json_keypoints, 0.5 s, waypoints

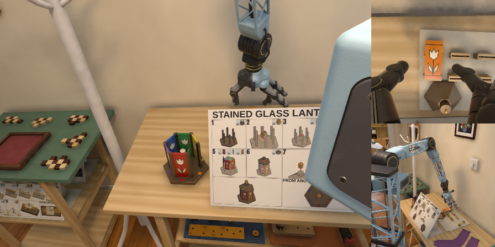R 718 -373 112, 16 -19 -97, -75 -66 0, 90, tips 0 -63 176, 30 124 157, 0 50 178, -30 124 157. Camera 143 308 680, 69 -42 -60, -59 -79 -13
{"arm": {"points": [698.1, -350.0, 227.8, 759.0, -336.6, 111.5, 676.5, -408.8, 111.7], "thumb": [0.0, -63.2, 176.4], "index": [30.3, 124.0, 157.1], "middle": [0.0, 49.8, 178.3], "ring": [-30.3, 124.3, 156.7]}}

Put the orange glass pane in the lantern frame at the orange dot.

{"arm": {"points": [735.8, -393.6, 207.2, 772.8, -373.2, 86.9, 708.2, -430.1, 88.2], "thumb": [0.0, -46.8, 176.5], "index": [30.3, 124.3, 156.9], "middle": [0.0, 42.1, 178.3], "ring": [-30.3, 124.5, 156.5]}}
